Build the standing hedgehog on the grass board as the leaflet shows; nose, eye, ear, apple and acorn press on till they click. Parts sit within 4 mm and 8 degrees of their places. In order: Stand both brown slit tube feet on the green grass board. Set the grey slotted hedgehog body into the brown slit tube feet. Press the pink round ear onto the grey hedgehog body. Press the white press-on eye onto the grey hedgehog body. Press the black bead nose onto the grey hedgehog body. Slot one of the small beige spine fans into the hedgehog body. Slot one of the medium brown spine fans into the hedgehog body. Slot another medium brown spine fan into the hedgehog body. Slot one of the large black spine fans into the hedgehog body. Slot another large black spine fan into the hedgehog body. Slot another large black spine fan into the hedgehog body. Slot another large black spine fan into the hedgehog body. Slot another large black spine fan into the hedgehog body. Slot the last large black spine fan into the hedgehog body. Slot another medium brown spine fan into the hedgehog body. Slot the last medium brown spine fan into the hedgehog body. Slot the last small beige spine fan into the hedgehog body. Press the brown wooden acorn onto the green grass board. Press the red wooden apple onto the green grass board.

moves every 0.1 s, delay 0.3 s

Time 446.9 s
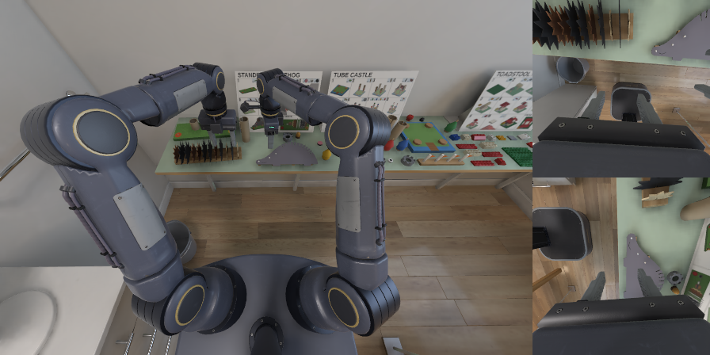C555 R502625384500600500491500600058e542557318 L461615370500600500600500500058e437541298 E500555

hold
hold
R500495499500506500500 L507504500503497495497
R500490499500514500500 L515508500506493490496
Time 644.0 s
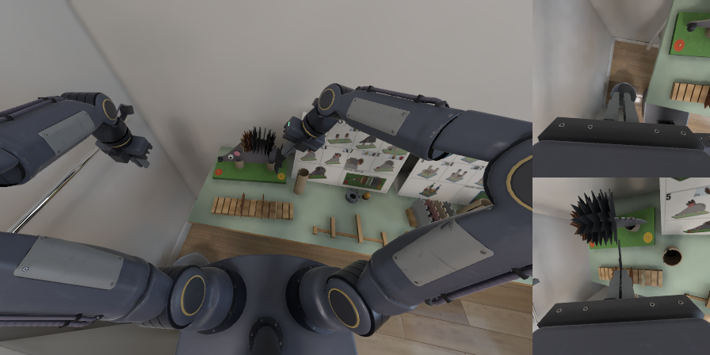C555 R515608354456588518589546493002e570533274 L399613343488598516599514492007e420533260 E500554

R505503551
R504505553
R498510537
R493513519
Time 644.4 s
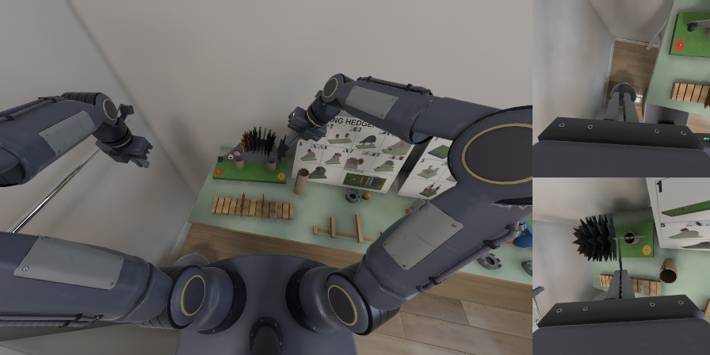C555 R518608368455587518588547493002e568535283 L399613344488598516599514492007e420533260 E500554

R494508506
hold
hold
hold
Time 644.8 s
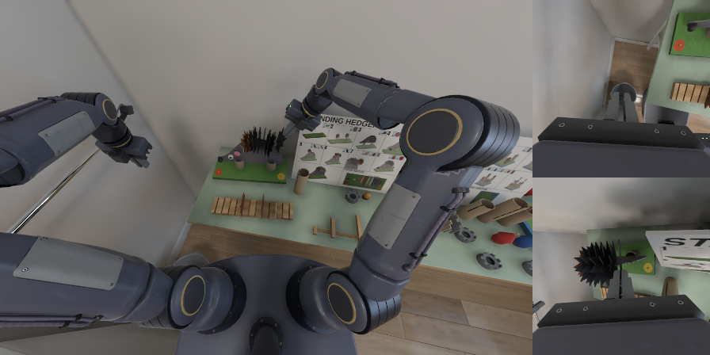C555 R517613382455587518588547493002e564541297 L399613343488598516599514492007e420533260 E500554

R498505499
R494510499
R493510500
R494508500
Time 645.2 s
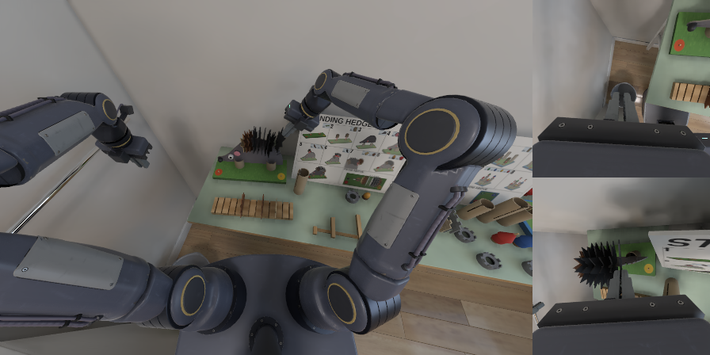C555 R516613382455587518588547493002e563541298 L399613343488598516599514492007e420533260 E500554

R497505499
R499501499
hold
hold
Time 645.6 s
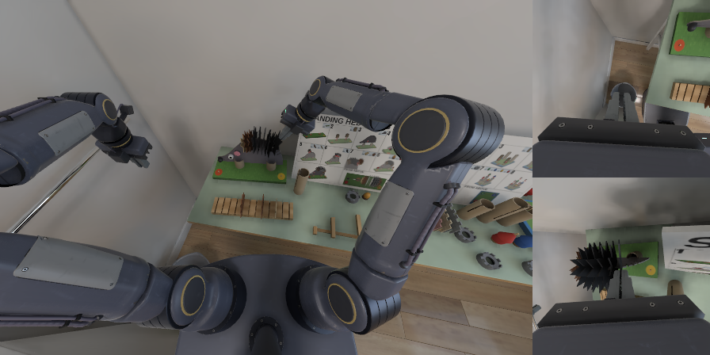C555 R513618382455587518588547493002e562542300 L399613343488598516599514492007e420533260 E500554

hold
R500501499
R499502499
R498503499
R497504499
R497504499
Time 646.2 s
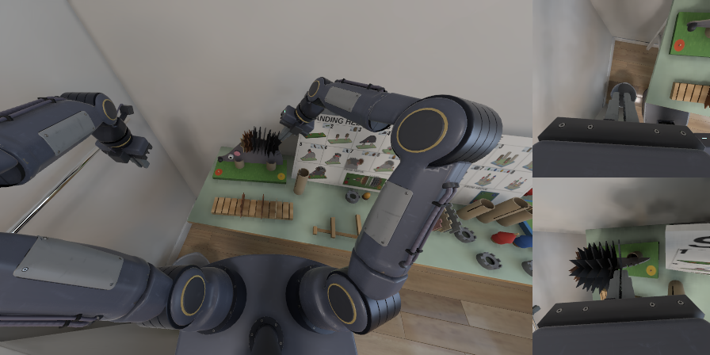C555 R513618382455587518588547493002e562542300 L399613343488598516599514492007e420533260 E500554

R498504499
R498504499500500501500
R498504499
R498503500
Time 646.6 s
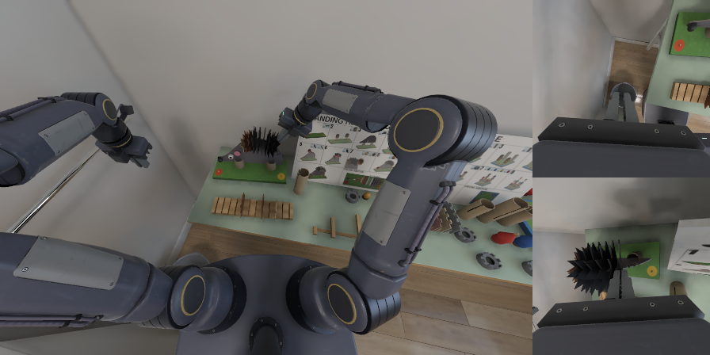C555 R512620382455587518588547493002e561543301 L399613343488598516599514492007e420533260 E500554

R498503500
R498503499
R498503499
hold
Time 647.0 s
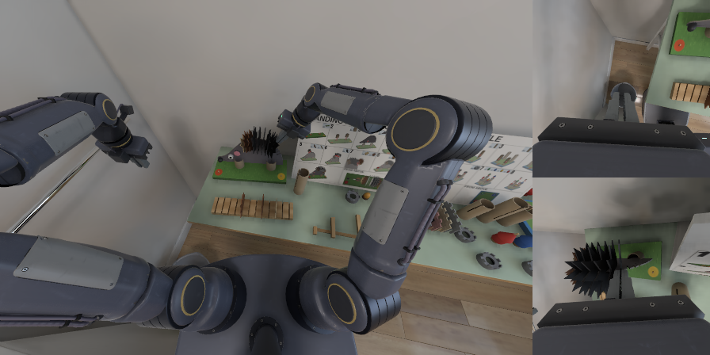C555 R511622383454587518588548493002e561543302 L399613343488598516599514492007e420533260 E500554

R500499499
hold
hold
hold
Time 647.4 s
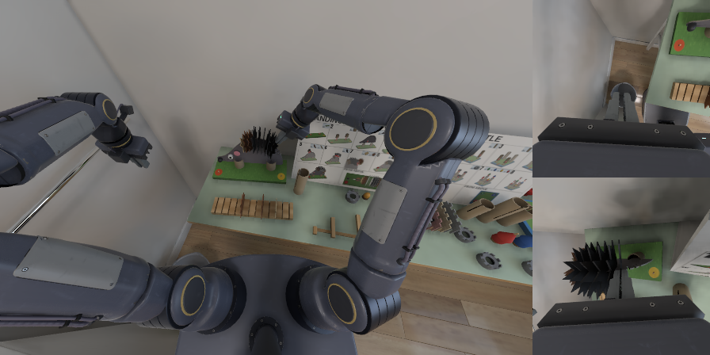C555 R510623383454587518588548493002e561543302 L399613343488598516599514492007e420533260 E500554

hold
hold
R501499499500500500514
R501499499500500500507
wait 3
R504492497
R508482494
R509480492
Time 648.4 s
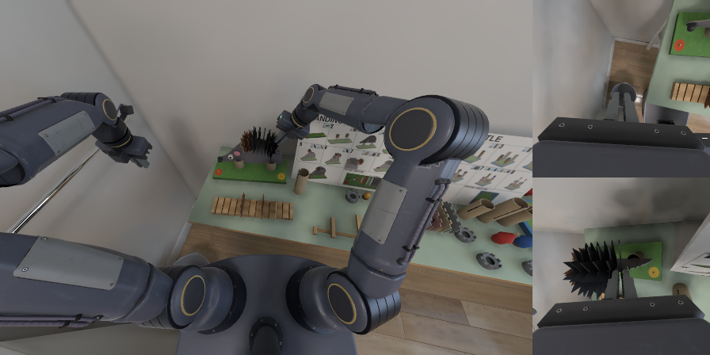C555 R510623383454587518588548493007e561543302 L399613343488598516599514492007e420533260 E500554

R506486491500500499500
R500492488501500497500
R495497483501500496500
R492500476501500494500
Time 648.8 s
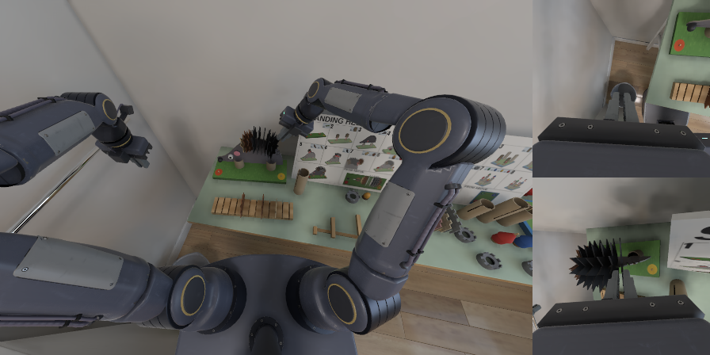C555 R513617381454587518588548493007e562541299 L399613343488598516599514492007e420533260 E500554

R490500472501500493506
R491500474501500494500
R495500482500501496500
R494502481500500495500
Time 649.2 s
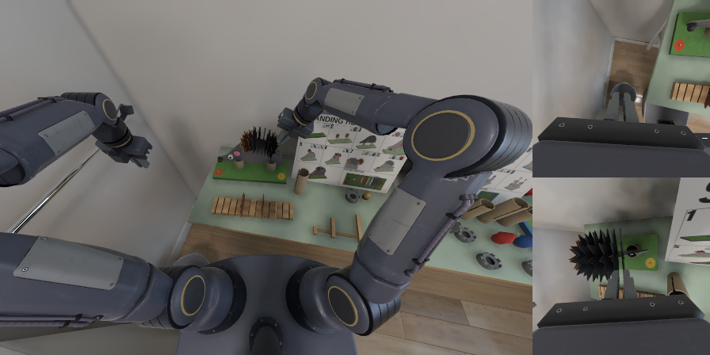C555 R511616374460589520590542493007e561538293 L399613343488598516599514492007e420533260 E500554

R490504476501500493500
R486510466501501490500
R483518456501501488500
R482526452501500486500
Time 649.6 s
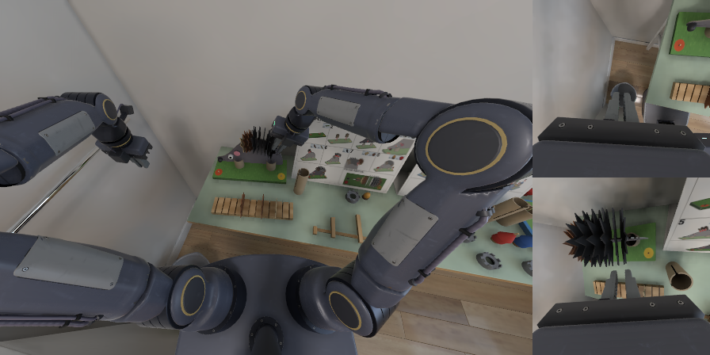C555 R508616364467592520594535494013e560535286 L399613343488598516599514492007e420533260 E500554

R484532452501500486500
R487534458501501487500
R488536460501500488500
R492532472501500492500
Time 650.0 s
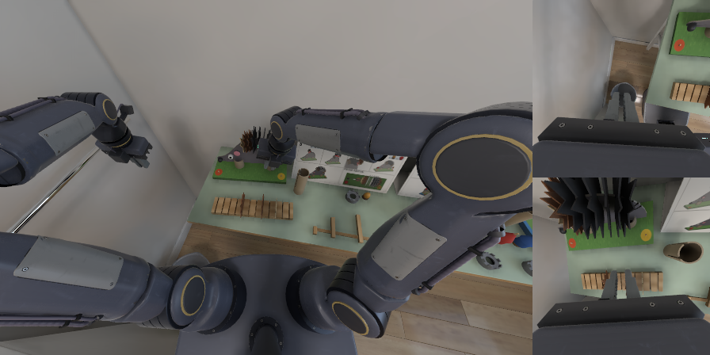C555 R500624347484596522598518493013e553532280 L399613343488598516599514492007e420533260 E500554

R497526486500500496500
R500515495
R501506498
hold
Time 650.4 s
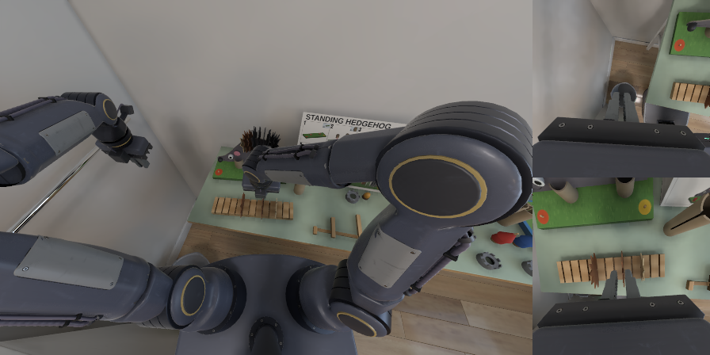C555 R495639331501597524600501493013e540531278 L399613343488598516599514492007e420533260 E500554

R501499499
hold
R502507499
R503518499
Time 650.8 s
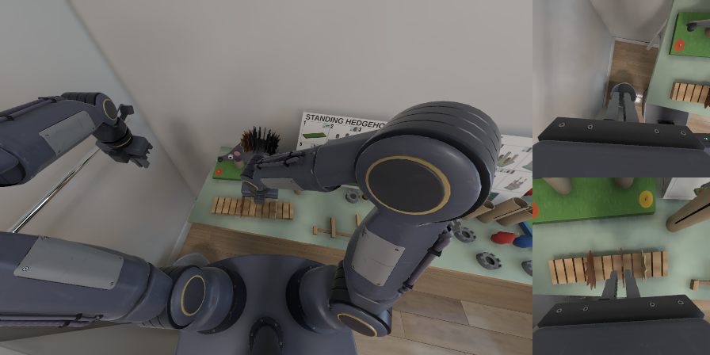C555 R495643330502597524600500493013e537532279 L399613343488598516599514492007e420533260 E500554

R503523499500501500500
R502522499500501500487
R501515498
R501506499
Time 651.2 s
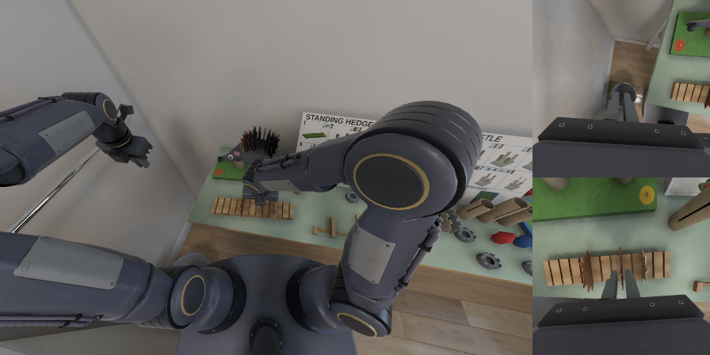C555 R496648330502597524600500493013e535533280 L399613343488598516599514492007e420533260 E500554

hold
hold
hold
hold
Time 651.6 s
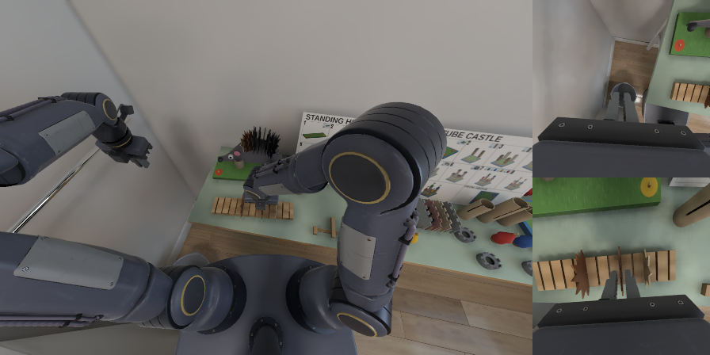C555 R496654330502597523600500492009e530535283 L399613343488598516599514492007e420533260 E500554

R501490499
R501477499
R501465499
R501457499
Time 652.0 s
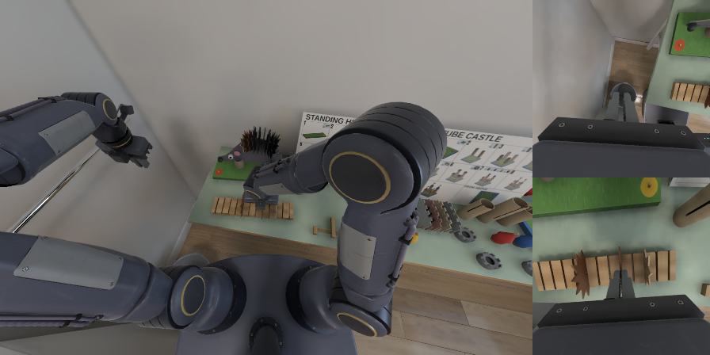C555 R496653330502597523600500492002e530535283 L399613343488598516599514492007e420533260 E500554

R501454500501500502500
R503455502501500504500
R503465503501500504500
R502475503500500503500
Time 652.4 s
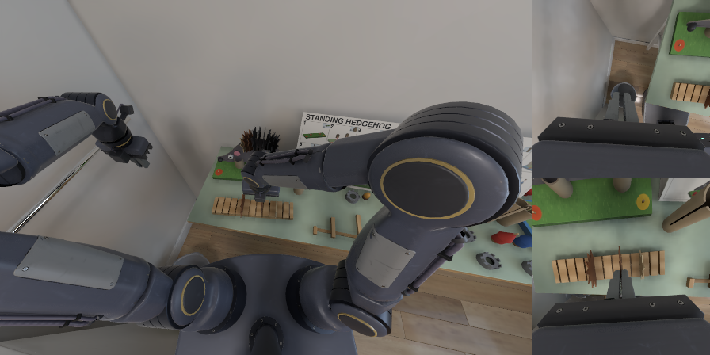C555 R496637330501597524600501492002e539531277 L399613343488598516599514492007e420533260 E500554

R503482505500500504500
R506484507501500505500
R514484514502500508500
R523484522502500511500
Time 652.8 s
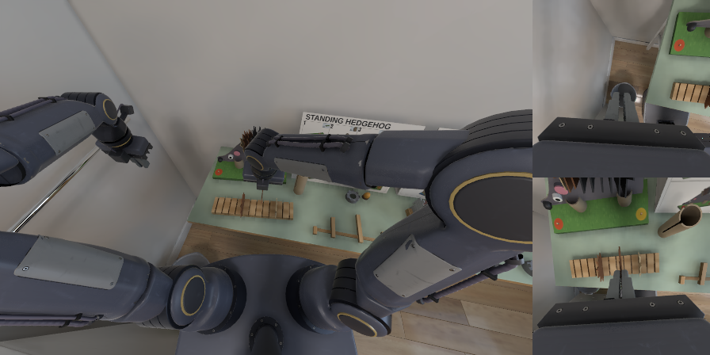C555 R497623332496597525600506492002e550530272 L399613344488598516599514492007e420533260 E500554

R525488520501500510500
R519494514501500506500
R515497511501500504500
R514498512501500505500
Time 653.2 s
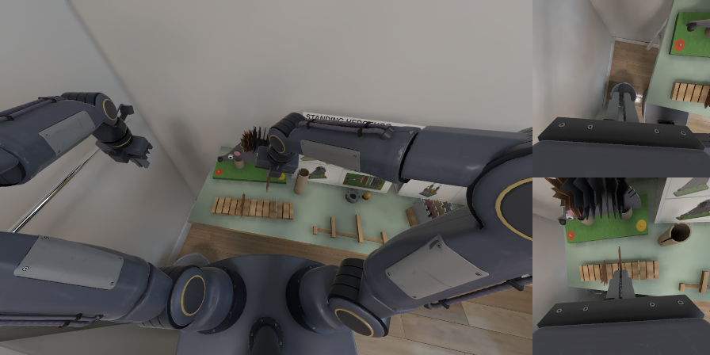C555 R504617340483595526598520493002e560530270 L399613344488598516599514492007e420533260 E500554

R518498523501500508500
R523498536501500511500
R523497547501500514500
R520496554502500515500
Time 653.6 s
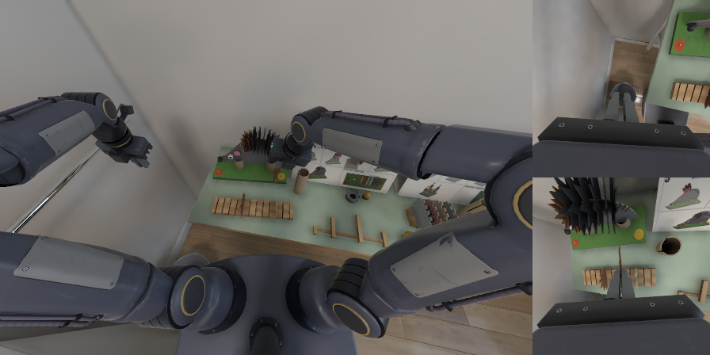C555 R510615346475593527596528493002e565530269 L399613343488598516599514492007e420533260 E500554

R515498556502500515500
R511500553502500514500
R503505538502500510500
R495512519501500505500
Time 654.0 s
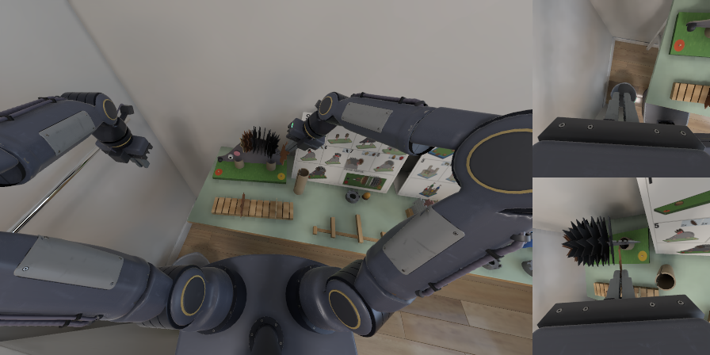C555 R519614368457585529588547493002e566533279 L399613344488598516599514492007e420533260 E500554

R492511507
hold
hold
hold
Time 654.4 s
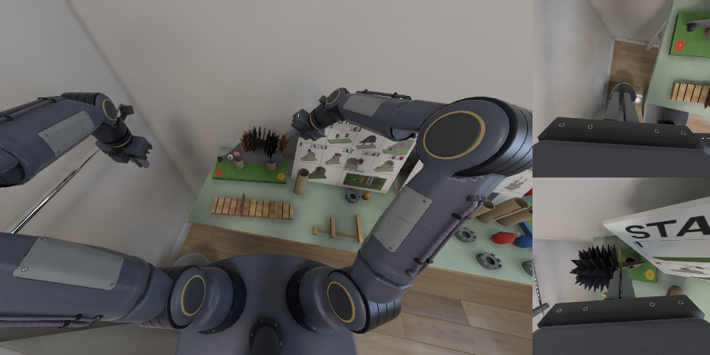C555 R520618382446579529582558494002e567539294 L399613343488598516599514492007e420533260 E500554

R496505499
R492510499
R491512498
R492510498
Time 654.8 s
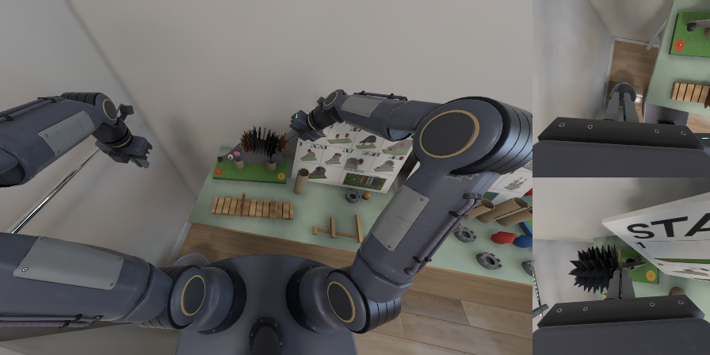C555 R519619382446579530582557494002e567540295 L399613343488598516599514492007e420533260 E500554

R496505498
R499501499
hold
hold
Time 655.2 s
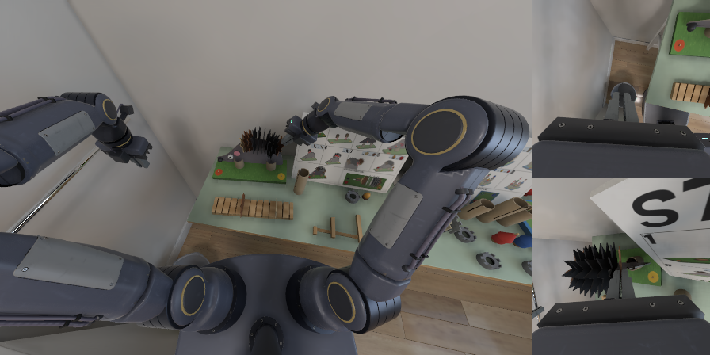C555 R515624382446579530582557494002e565541297 L399613343488598516599514492007e420533260 E500554

hold
R500501500
R499502500
R498503500
R497504500
R497504499
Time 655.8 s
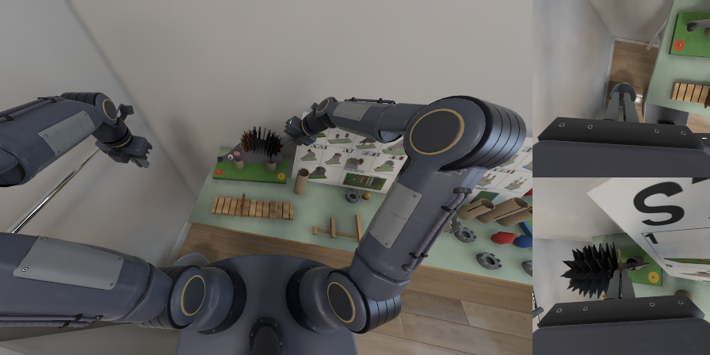C555 R515624382446579530582557494002e565541297 L399613343488598516599514492007e420533260 E500554

R498503499
R498503499
R498503500
R498504500
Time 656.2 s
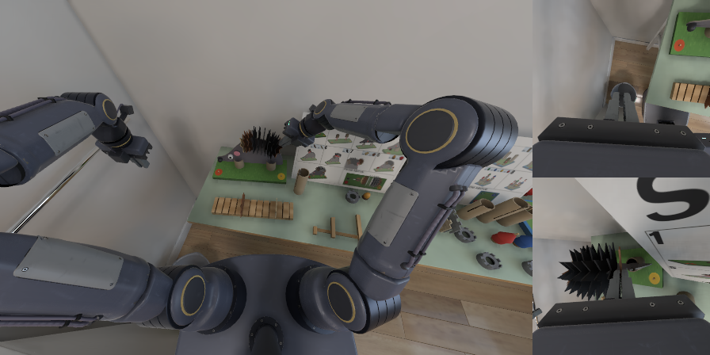C555 R514626382446579529582557494002e565542299 L399613343488598516599514492007e420533260 E500554

R497504499
R497504499
R498503499
hold
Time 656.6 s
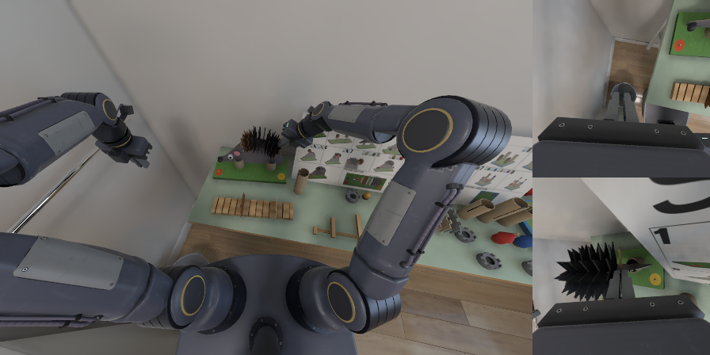C555 R513628382446579530582558494002e564542300 L399613343488598516599514492007e420533260 E500554

R501499499
hold
hold
hold
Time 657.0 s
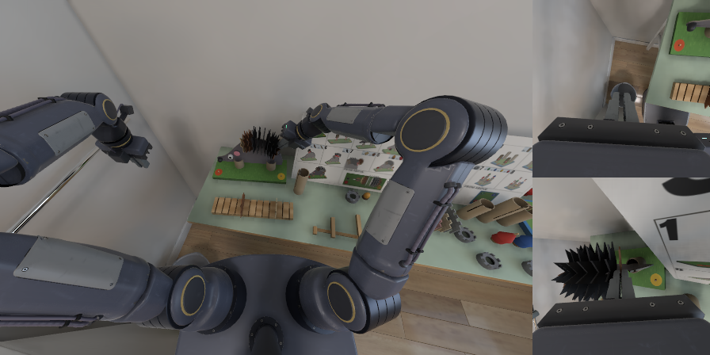C555 R512629382446579530582558494002e564543301 L399613343488598516599514492007e420533260 E500554

hold
hold
R500499499500500500515
R500499499500500500506
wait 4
R502497498
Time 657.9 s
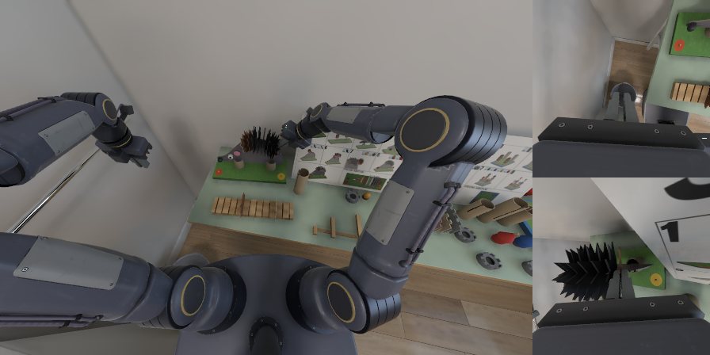C555 R512629382446579529582558494002e564543300 L399613343488598516599514492007e420533260 E500554

R508490495
R513481490
R514476483500500499500
R510475474501500496500
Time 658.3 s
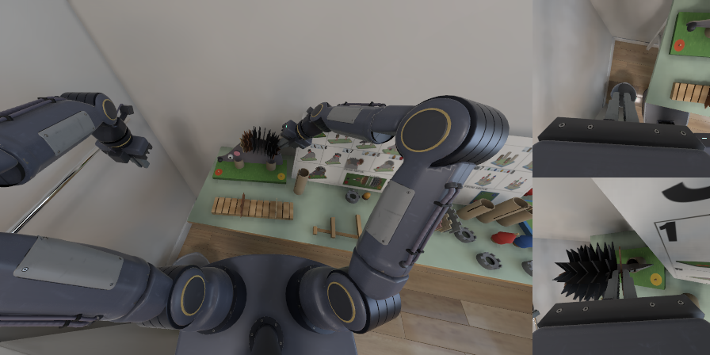C555 R512628382446579529582558494006e564543300 L399613343488598516599514492007e420533260 E500554

R500476461501500492500
R490477451501500489507
R482480450501501488500
R478484458501501488500
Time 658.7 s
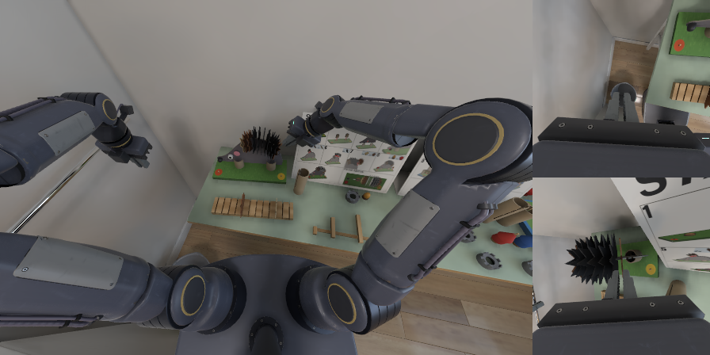C555 R517618373450581530584554495006e567537290 L399613343488598516599514492007e420533260 E500554

R478490474501501490500
R480495488500501493500
R484498496500500495500
R485501498500500496500
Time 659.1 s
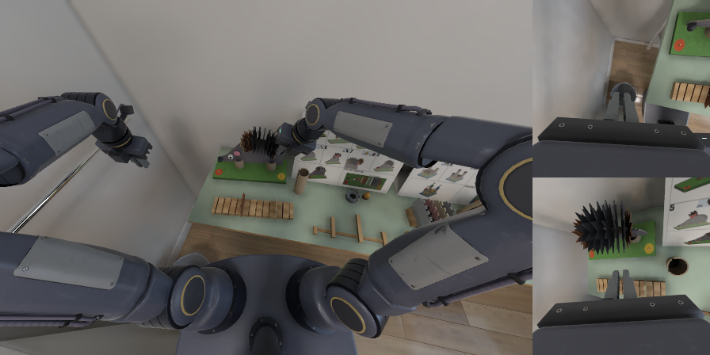C555 R509610355465588533592539495011e566531272 L399613343488598516599514492007e420533260 E500554

R478508494500500494500
R469517488500500491500
R465526479501500489500
R465533472501501489500
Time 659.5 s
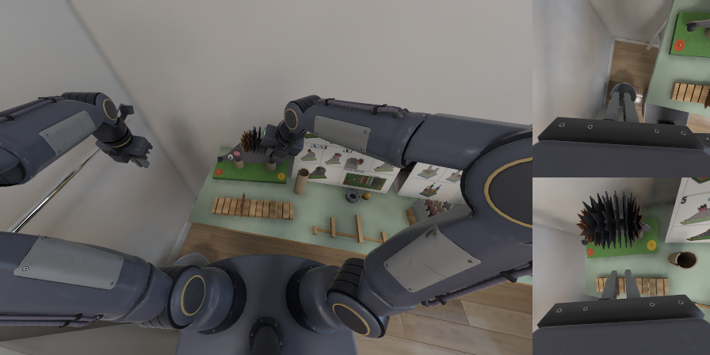C555 R501610353472590533595532493013e561530273 L399613343488598516599514492007e420533260 E500554

R468536468500501489500
R471538467500500489500
R476537471501500490500
R480536475500500491500
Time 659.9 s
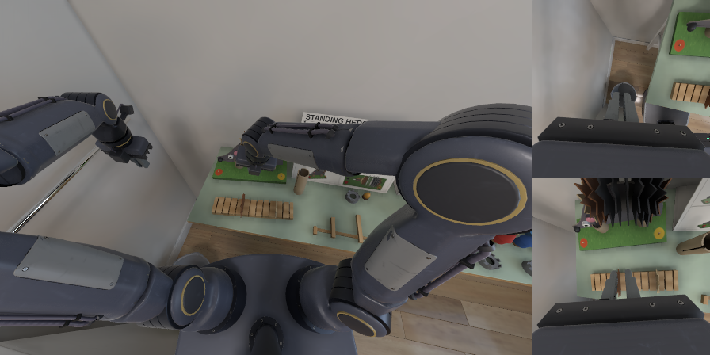C555 R486623343488593534599516493013e546530275 L399613343488598516599514492007e420533260 E500554

R489528485500500495500
R496521493500500498500
R501511497
hold
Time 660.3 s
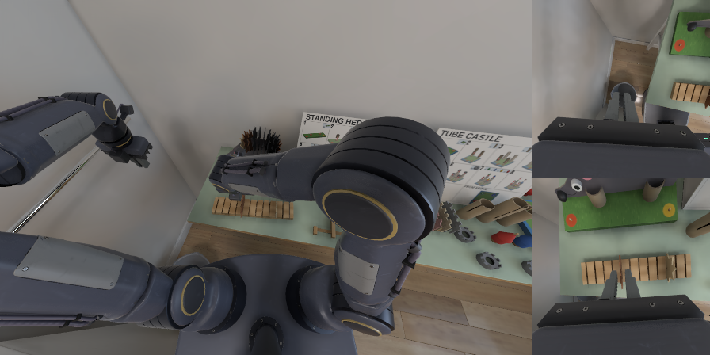C555 R476639332502594534600501493013e525534274 L399613343488598516599514492007e421533260 E500554

hold
hold
hold
R501511501
R501522502
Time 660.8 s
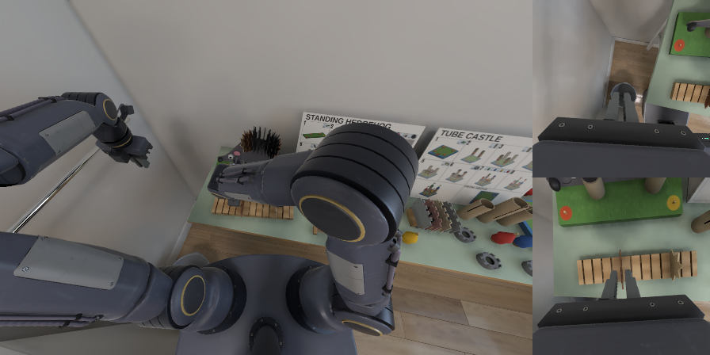C555 R476643331502594534600500493013e520536275 L399613343488598516599514492007e420533260 E500554

R501525501
R501520500500500500487
R501511500
R501504500
